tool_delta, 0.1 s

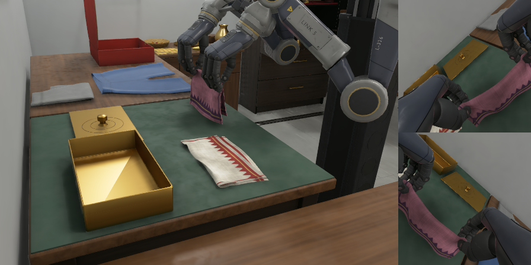R -8 252 1000, 4 100 -4, -84 1 -54, 0, tips 15 42 123, 22 55 126, 4 54 124, -12 48 122, -28 51 109. L 53 250 852, 0 100 6, 98 -1 22, 0, tips 15 -44 121, 20 -57 124, 4 -56 123, -13 -54 122, -28 -56 109. Base. Camera 359, 1 41 91, 100 -1 0

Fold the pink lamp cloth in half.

R496509506504502500500t502516494i499488495m500496498r500500500l500500500 L496492509496502499500t501490496i500508497m500501500r500500500l500500500 B500500500
